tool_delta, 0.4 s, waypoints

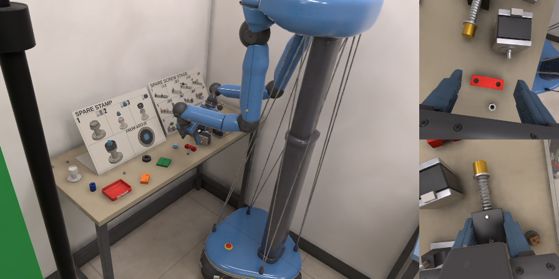R 30 892 1557, -26 90 -35, -80 0 60, 44. L -30 867 1386, 23 90 37, 84 0 -54, 80. Base. Camera 1782, 4 53 85, 100 -8 0

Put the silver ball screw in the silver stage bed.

R511499471500500500490 L500500500 B500500500
